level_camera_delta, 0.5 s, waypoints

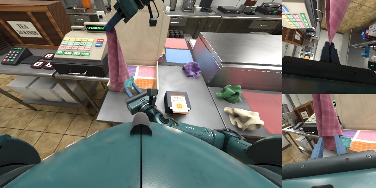R -49 319 288, -52 5 85, 85 2 52, 30. L -113 115 390, -80 60 6, -8 0 -100, 2. Base. Head 0 52. Camera 496, 0 79 62, 100 0 0

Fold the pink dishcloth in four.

R491501503499511500508 L500500501500500499498 B500500500 E499500
